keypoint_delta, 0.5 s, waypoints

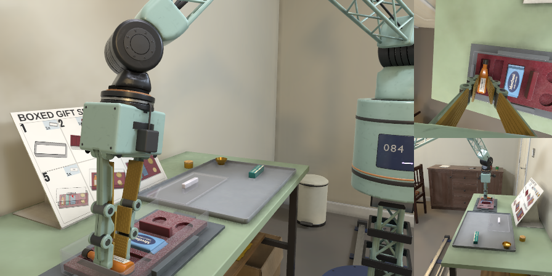R -161 273 481, -10 98 -18, 47 21 86, 27. Base. Camera 328, 0 17 99, 100 1 0

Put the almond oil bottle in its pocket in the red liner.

R500504499492497489508503515 B500500500
